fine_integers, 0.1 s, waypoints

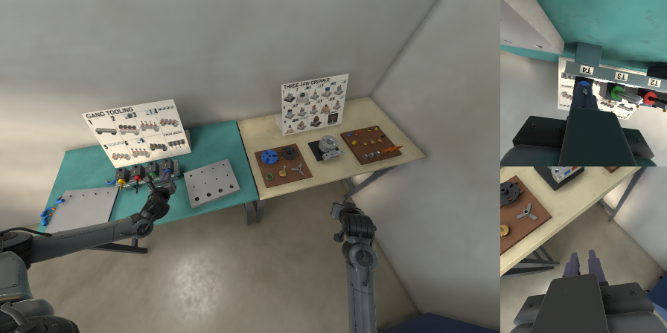R 530 -295 983, 60 -11 -79, -4 -99 11, 20. L 480 501 957, 80 43 -42, -48 88 -1, 5. Base. Head 15 60. Camera 224 17 1675, 49 13 -86, 26 -97 0
52966,-29461,98311,28654,-33,9689,2032,47957,50054,95654,-5005,19506,3122,465,0,0,0,2603,10387

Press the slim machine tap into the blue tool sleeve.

53158,-29420,98376,28674,-67,9714,2032,48348,50157,95848,-4994,19364,3109,0,-3,10,0,2485,10383
